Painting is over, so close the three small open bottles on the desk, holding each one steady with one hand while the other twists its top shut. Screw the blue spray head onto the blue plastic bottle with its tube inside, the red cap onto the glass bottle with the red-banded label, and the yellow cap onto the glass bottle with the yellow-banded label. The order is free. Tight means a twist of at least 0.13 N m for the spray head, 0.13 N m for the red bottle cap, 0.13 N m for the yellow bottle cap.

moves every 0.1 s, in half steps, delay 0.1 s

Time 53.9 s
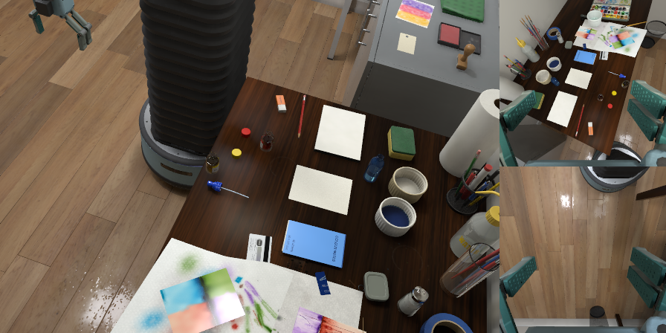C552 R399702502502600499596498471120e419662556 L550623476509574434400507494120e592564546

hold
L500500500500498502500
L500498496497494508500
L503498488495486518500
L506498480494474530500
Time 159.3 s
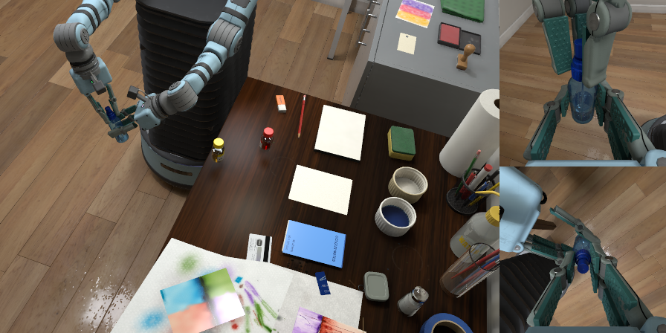C552 R436730467523597492414517452021e427677530 L437744466423563506510503599033e507703517

R498502498508536499500
R498502498508536499500
R498500498506528498500
R498500498502512500500
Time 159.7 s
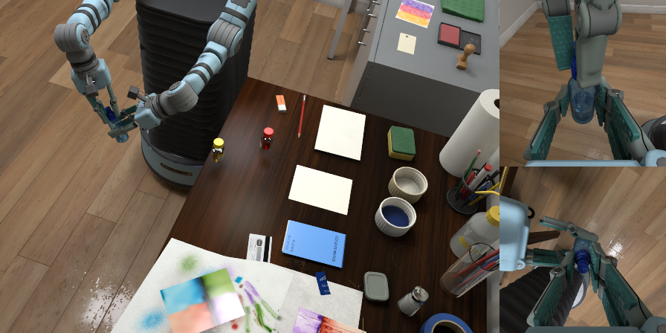C552 R436730466523597493405521477021e427676530 L437744466422563506510503599033e507703517

hold
hold
R500500500500500500500
hold
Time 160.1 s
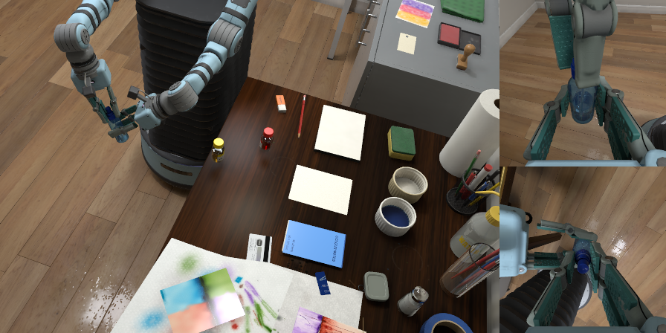C552 R436730466523597493404521480021e427676530 L437744466422563506510503599033e507703517

hold
hold
R500500500
hold
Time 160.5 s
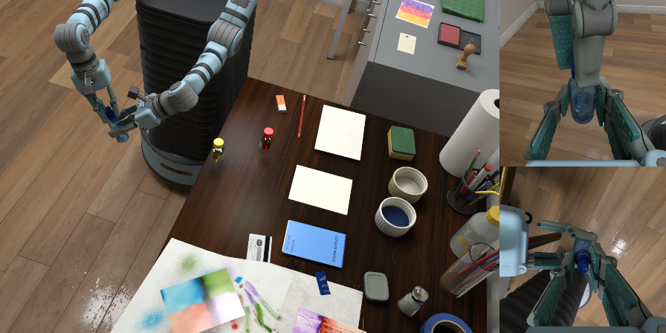C552 R436730466523597493405521479021e427676530 L437744466422563506510503599033e507703517

hold
hold
R500500500500500500514
R500500500500500500511
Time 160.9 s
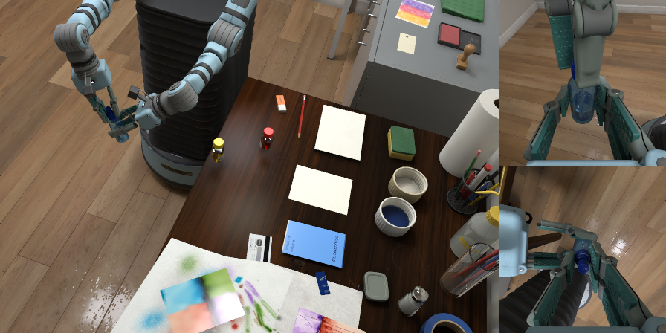C552 R436730466523597493404521480021e427676530 L437744466422563506510503599033e507703517

hold
hold
hold
R498500500492476503500
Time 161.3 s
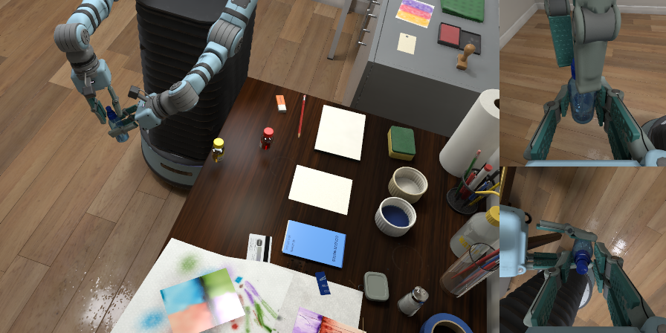C552 R436730466523597493404521480032e427676530 L437744466422562506510503599033e508703518

R496502500481436507500
R496502500477410508500
R498502500475406508500
R500500500475402508500
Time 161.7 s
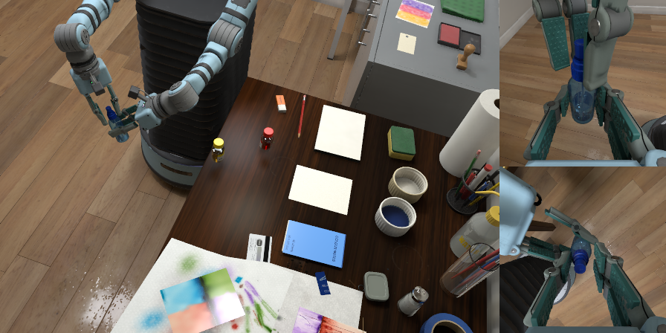C552 R435730467523597491426511433032e427677530 L437744466422562506510503599033e508703518

R500498500475404508500
R500498500475404508500
R500500500475402508500
R500500500475404508500
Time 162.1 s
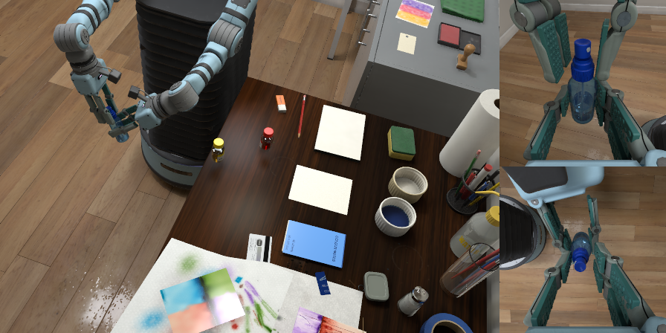C552 R433731468524597490490492401032e427676530 L437744466422562506510503599033e508703518

R500500502475404508500
R500500502475402508500
R502498502475402508500
R502498502475404508500
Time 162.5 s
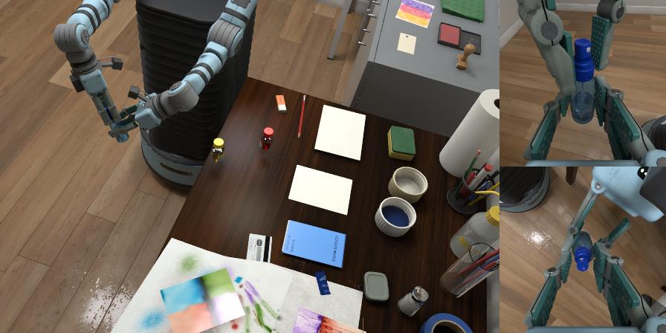C552 R431731468525596490560476424032e427677530 L437744466422562506510503599033e508703518

R502500500475404508500
R500498500481428507500
R500498500492470503500
hold
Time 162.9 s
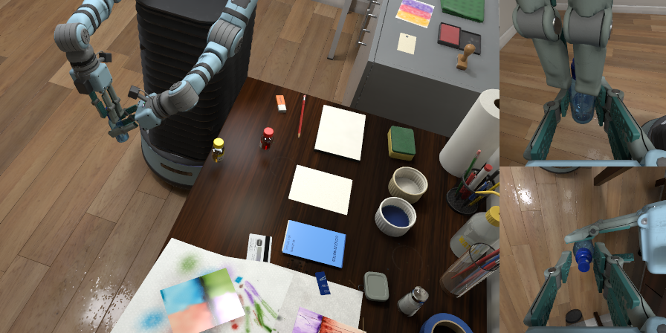C552 R431731466526596490593472475032e427678530 L437744466422562506510503599033e508703518

hold
R500500500502500500468
hold
hold
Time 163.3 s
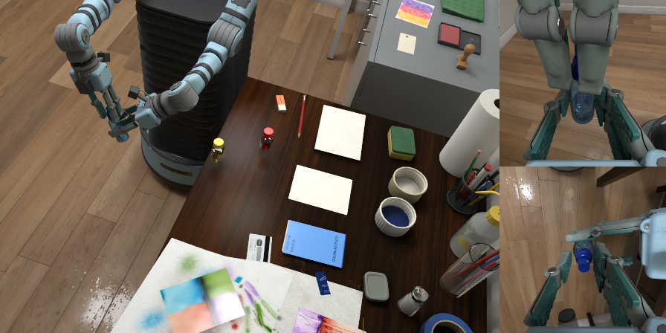C552 R431731466526596491593472476024e427676530 L437744466422562506510503599033e507703518

hold
R498498502502510500500
R498500502510548497500
R498500502521584494500
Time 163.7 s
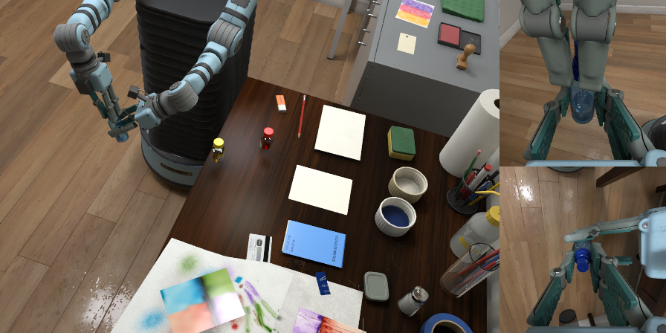C552 R431731466526596490590472468021e427678530 L437744466422563506510503599033e507703518

R498500500527598492500
R498500500525598492500
R498500500521580494500
R500500500516564495500
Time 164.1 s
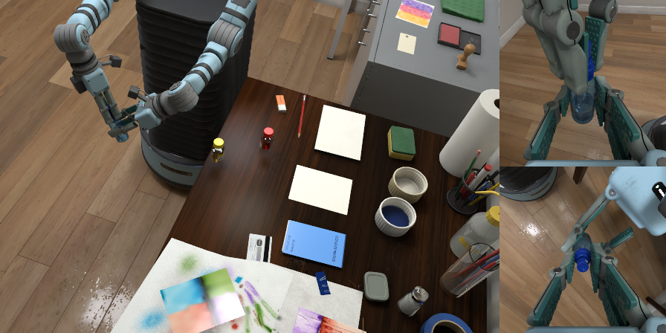C552 R432731468525596490545479413021e427677530 L437744466422563506510503599033e507703518

R500498500514556497500
R500498500512552497500
R500500498512552497500
R500500498512554497500
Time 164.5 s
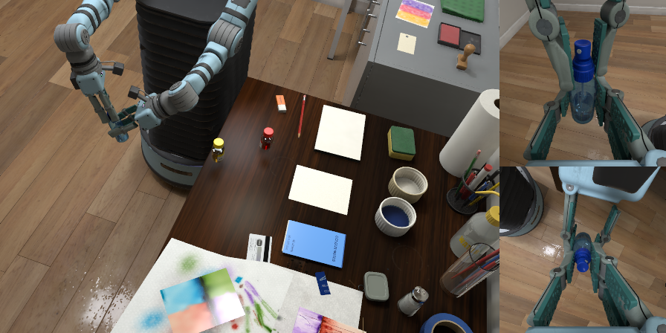C552 R433731468524597490504489401021e427677530 L437744466422562506510503599033e508703517

R498498498512552497500
R498498498512552497500
R498498498512552497500
R498500498512552497500
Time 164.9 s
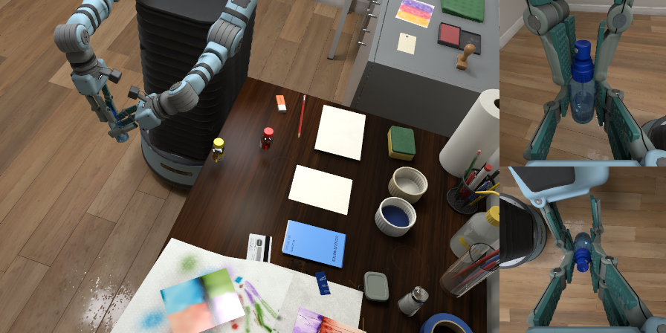C552 R434731468523597491465500406021e427677530 L437744465422562506510503599033e508703517

R498500498512552497500 L502500502
R498498498512554497500
R498498498512554497500
R498498498510550497500
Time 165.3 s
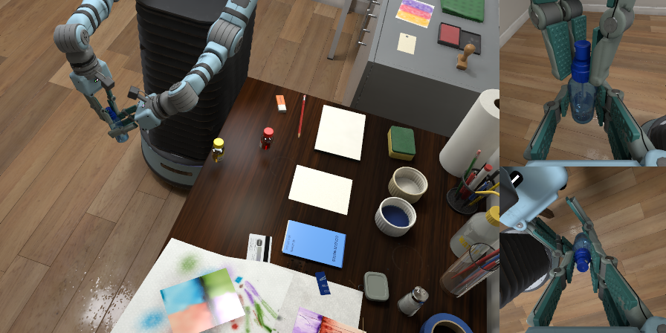C552 R435731468523597492432510428021e427677530 L437744465422563507510502599033e507702517

R498498498506530498500
R496498498502512500500
hold
hold
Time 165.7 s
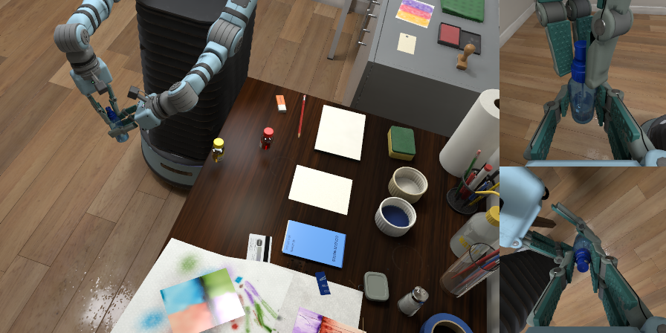C552 R436730468523597492420515441021e427677530 L437744465422563507511502599033e507702517

hold
hold
hold
hold
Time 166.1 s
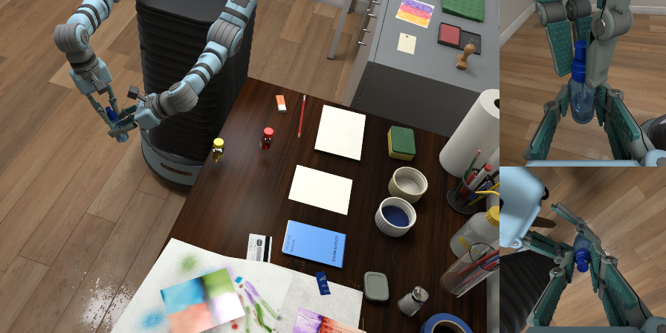C552 R436730468523597492420515441021e427677530 L437744466422563507511502599033e507702517

hold
R500500500500500500500
hold
hold
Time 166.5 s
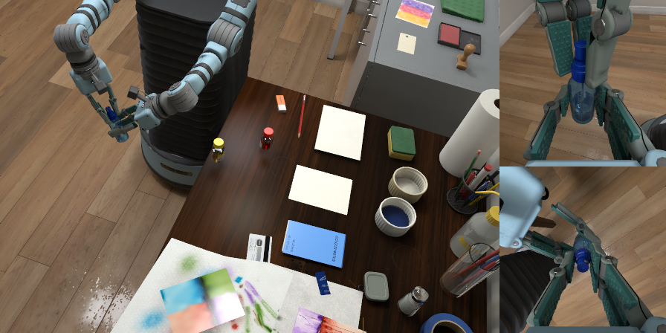C552 R436730468524597492420515441021e427677530 L437744466422563507511502599033e507703517

hold
R500500500500500500500
hold
hold
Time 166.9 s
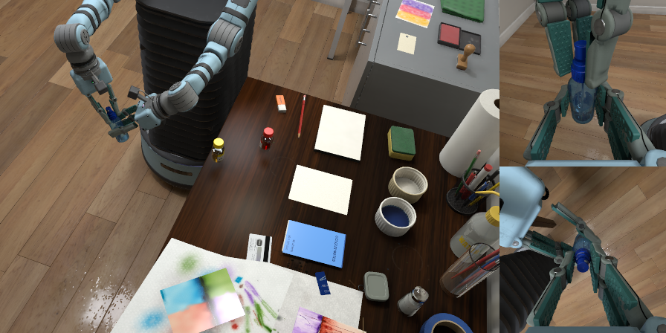C552 R436731468524597492421515441021e427677530 L437744466422563507511502599033e508703517

hold
R500498500500500500523
hold
hold
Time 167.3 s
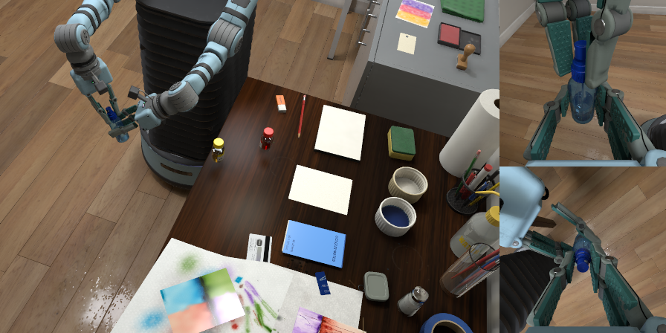C552 R436730468524597492421515441024e427677530 L437744466422563507511503599033e508703517

hold
R498496502
R492474501498502502500
R480454502
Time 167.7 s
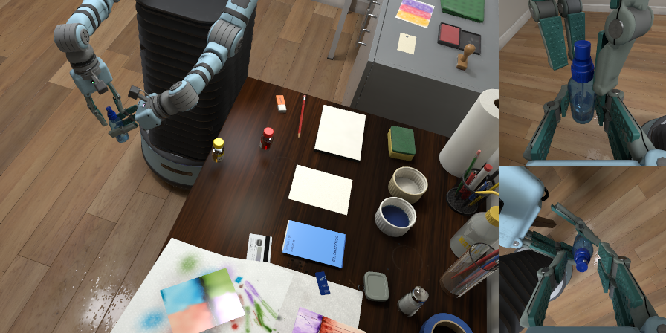C552 R435729468523597492420514441044e427678530 L437744466422562506510503599033e508703518

R463450511
R446456520502500500500 L504500498500498500500
R440476523 L523500492500494502500
R444492520 L545498484502490504500
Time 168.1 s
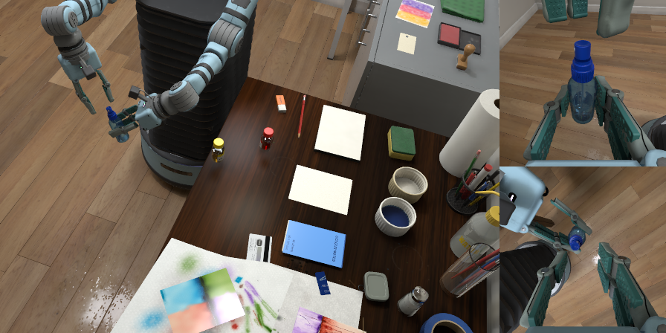C552 R426719470522597491419513442044e421679531 L438744465422562505509503600033e509705518

R469498512 L568490483506488506500
R490500505 L585480487511488507500
L596464498521494508500
L602450506529500508500
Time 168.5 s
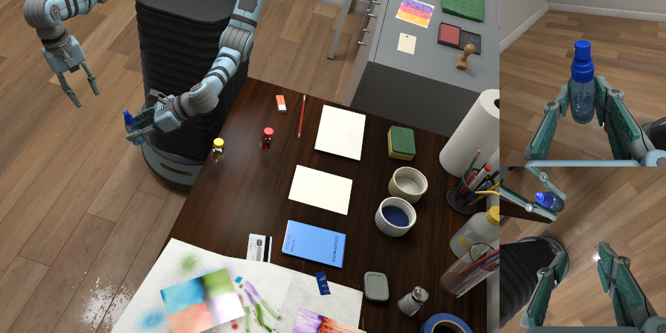C552 R420719472523597492420514442044e418679532 L454740462419559501500497600033e522710519

L604440506527504508500
L610434505521506510500
L614434501515506509500
L613438497509504509500
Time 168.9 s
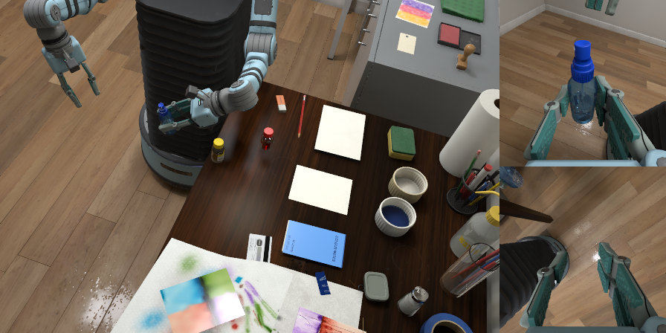C552 R420719472523597492420514442044e418679532 L478727463416553512501480598033e541707515

L609440487506500506500
L606444476504492506500
L607452464503482510500
L608462455501472516500
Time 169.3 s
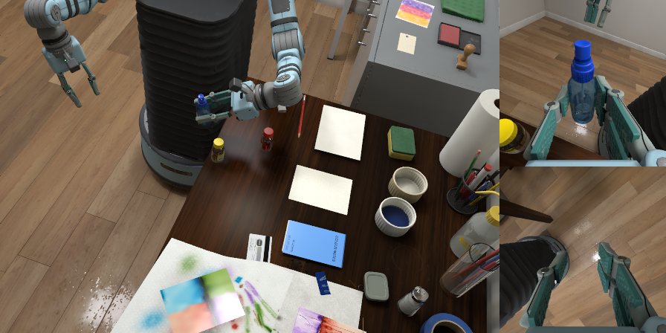C552 R420719472523597492420514442044e418679532 L502714459413549510498477597033e559699513

L603468442494460520500
L600470430490450519500
L600476426490448519500
L604482428491448515500
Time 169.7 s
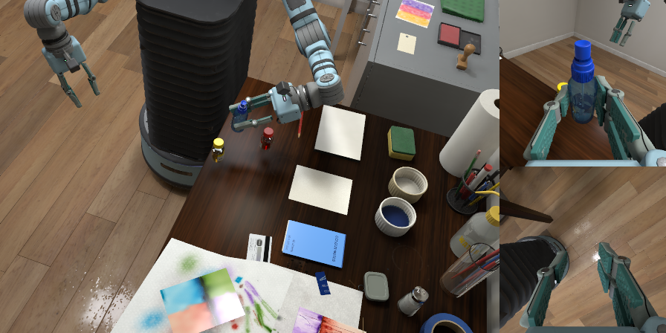C552 R420719472523597492420514442044e418679532 L524708446408536482473478594033e573694517

L611494437491446507500
L621504447494448502500
L624510460496454500500
L623514470498456496500
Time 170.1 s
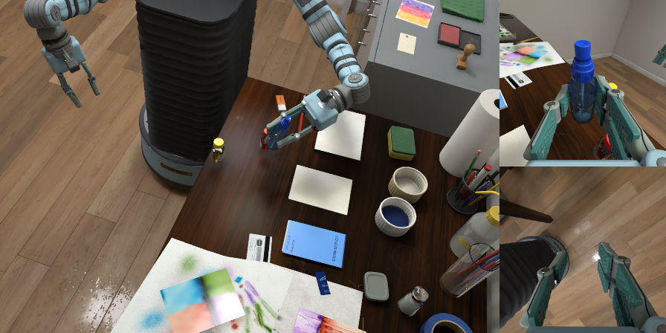C552 R420719472523597492420514442044e418679532 L548707433419530449442480579033e582691523

L628520478501454490500
L630524486501456488500
L627528496501458486500
L630530504501458484500
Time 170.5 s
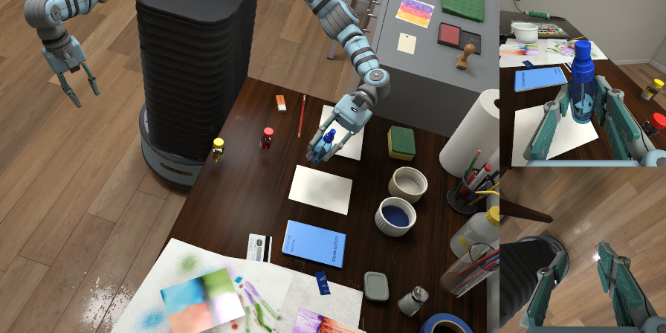C552 R420719472523597492420514442044e418679532 L575712429441534427420484558033e590687529

L634528509501456482500
L624526508499460484500
L598534508499468486500
L566542505501478490500
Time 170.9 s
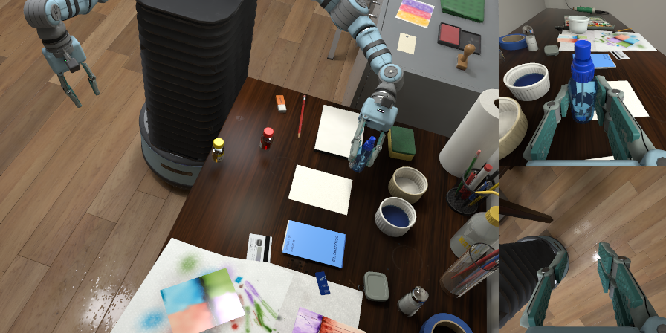C552 R420719472523597492420514442044e418679532 L602718430468539414406494533033e594684534

L534540501500488494500
L510534499
L500524500
L498514500
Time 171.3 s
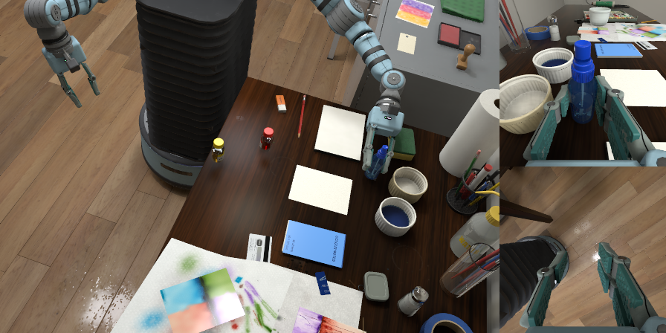C552 R420719472522597492420514442044e418679532 L608726430475540412403497526033e591688531

hold
hold
hold
hold
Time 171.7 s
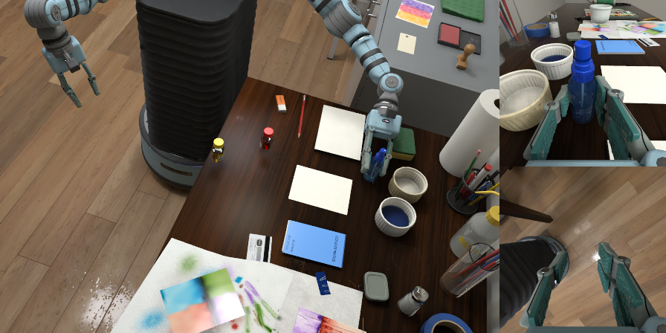C552 R420719472522597492420514442044e418679532 L608727430476540412403498526033e590688531

L500502500
L500502500500500500519
hold
hold
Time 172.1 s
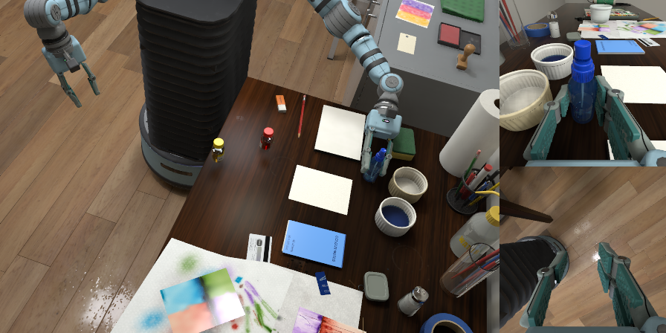C552 R420719472523597492420514442044e418679532 L608728430476540412403497526043e590688531

L500500500
L500500502
L503496510
L508494521
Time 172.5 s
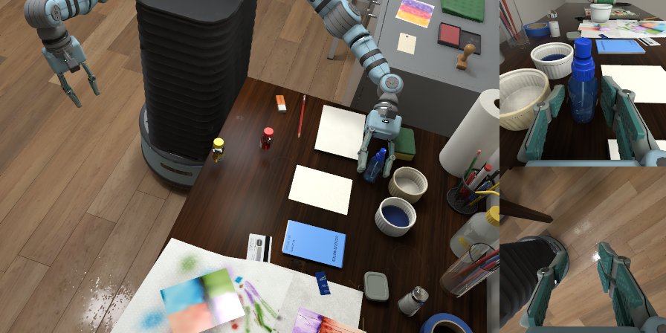C552 R420719472523597492420514442044e418679532 L608728431476540412403497526053e591688532

L510490531
L507488539
L507486539
L505486535
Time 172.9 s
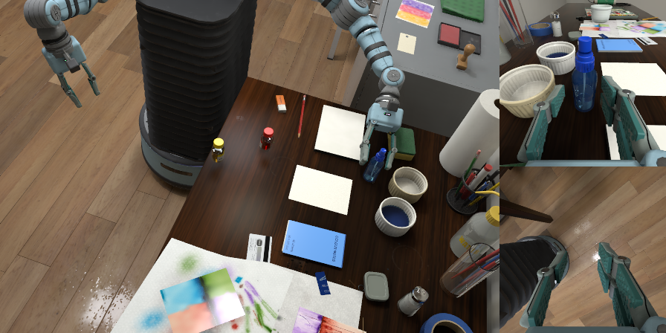C552 R420719472523597492420514442044e418679532 L610726438476541412403498525053e598682541

L490486529498508502500
L470488526496518504500
L444482528492532505500
L421474530487544507500
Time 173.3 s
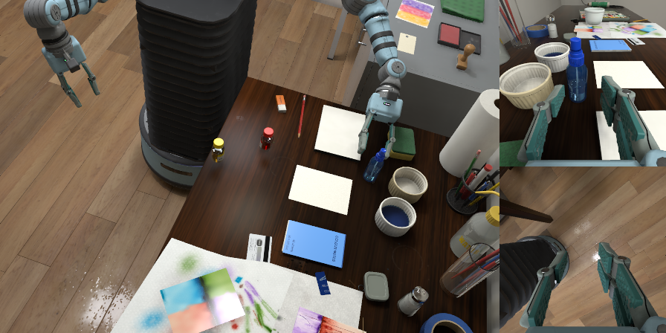C552 R420719472523597492420514442044e418679532 L606723444468538413406497533053e602675544

L413466533485550509500
L417462537485550509500
L429466538485544509500
L447472534487534507500
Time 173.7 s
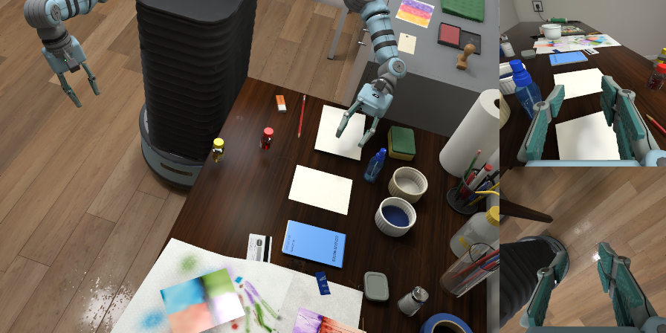C552 R420719472523597492420514442044e418679532 L589716451438528426423497563053e602675544

L472484520492518503500
L491492509496508502500
L498496504
hold
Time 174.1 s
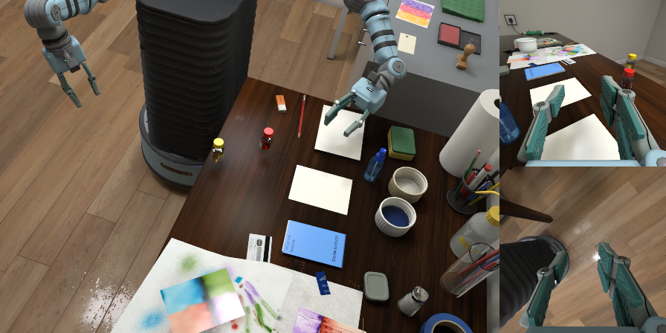C552 R420719472523597492420514442044e418679532 L584714455430523432430498572053e602676544

hold
hold
hold
hold
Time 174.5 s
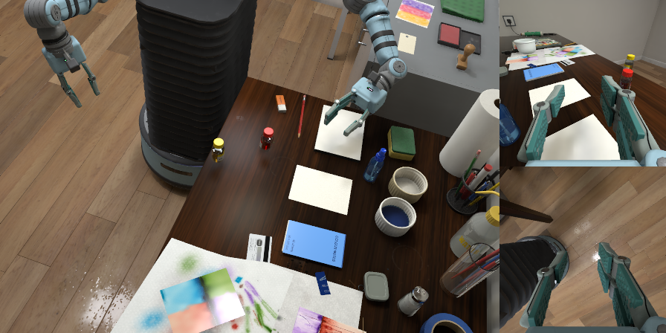C552 R420719472523597492420514442044e418679532 L584714455430522433431498572053e602676544

hold
hold
hold
hold
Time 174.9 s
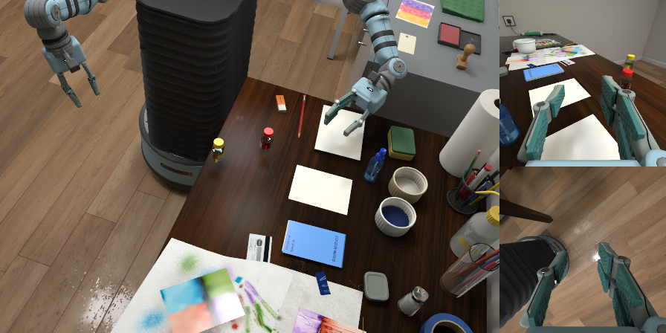C552 R420719472523597492420514442044e418679532 L584714455429522433431498572053e602676544

hold
hold
hold
hold
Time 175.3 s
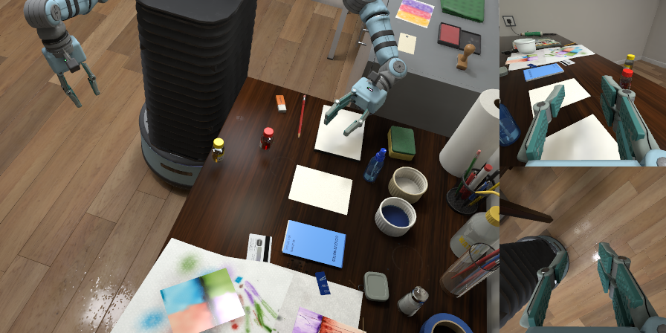C552 R420719472523597492420514442044e418679532 L584714455429522433431498572053e602676544

hold
hold
hold
hold
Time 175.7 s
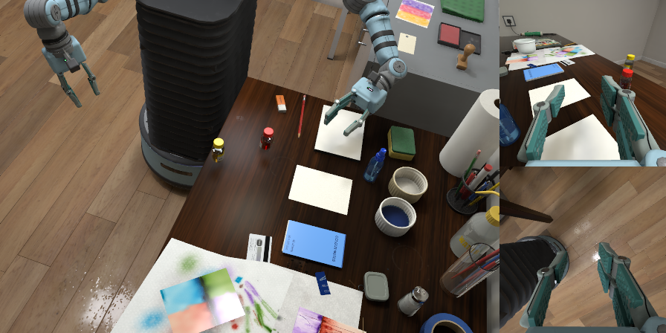C552 R420719472523597492420514442044e418679532 L584714455429522433431498572053e602676544

done
